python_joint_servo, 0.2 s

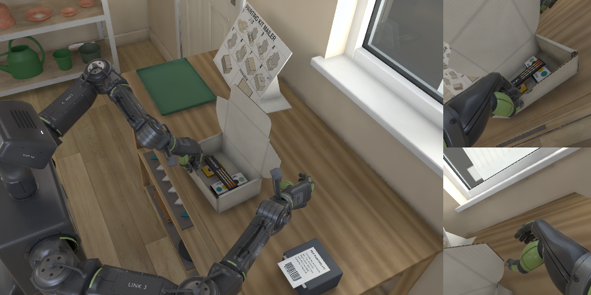R joints 96 44 -98 74 91 -20 77, 710 -171 919, 32 82 -47, 93 -37 0, 52, tips 15 13 124, 21 80 125, 4 80 125, -12 81 122, -27 83 109. L joints 110 28 -100 114 64 -80 90, 487 47 861, 7 0 -100, -100 0 -7, 0, tips 16 -39 124, 21 -51 125, 5 -51 124, -12 -49 122, -28 -48 109. Torso joints 231. Base. Camera 138 -763 1843, 34 62 -71, 88 -47 2
right.servo_j([1.674, 0.767, -1.709, 1.288, 1.590, -0.346, 1.337])
right.gripper.move(0.052)
right.move_thumb(0.015, 0.013, 0.124)
right.move_index(0.021, 0.080, 0.125)
right.move_middle(0.004, 0.080, 0.125)
right.move_ring(-0.012, 0.081, 0.122)
right.move_little(-0.027, 0.083, 0.109)
left.servo_j([1.912, 0.483, -1.752, 1.985, 1.114, -1.394, 1.577])
left.gripper.move(0.000)
left.move_thumb(0.016, -0.039, 0.124)
left.move_index(0.021, -0.051, 0.125)
left.move_middle(0.005, -0.051, 0.124)
left.move_ring(-0.012, -0.049, 0.122)
left.move_little(-0.028, -0.048, 0.109)
torso.move(0.231)
base.move(0.000, 0.000, 0.000)

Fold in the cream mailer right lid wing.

right.servo_j([1.679, 0.770, -1.716, 1.299, 1.573, -0.344, 1.359])
right.move_little(-0.028, 0.083, 0.109)
left.servo_j([1.895, 0.476, -1.761, 1.984, 1.093, -1.392, 1.591])
left.move_thumb(0.020, -0.075, 0.103)
left.move_index(0.019, -0.029, 0.114)
left.move_middle(0.005, -0.043, 0.120)
left.move_ring(-0.011, -0.045, 0.120)
left.move_little(-0.027, -0.047, 0.109)
